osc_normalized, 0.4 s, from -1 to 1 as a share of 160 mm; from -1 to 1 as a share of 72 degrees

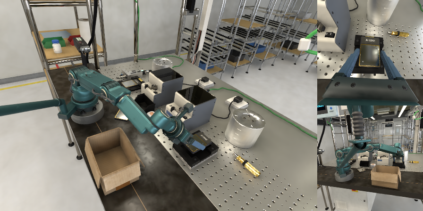R 502 -107 70, 56 44 -70, 67 -74 8, 66. Camera 418 -604 578, -11 80 -60, 98 19 8

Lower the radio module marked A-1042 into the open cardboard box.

[-0.106, -0.153, 0.125, 0.005, 0.051, -0.147, -0.39]
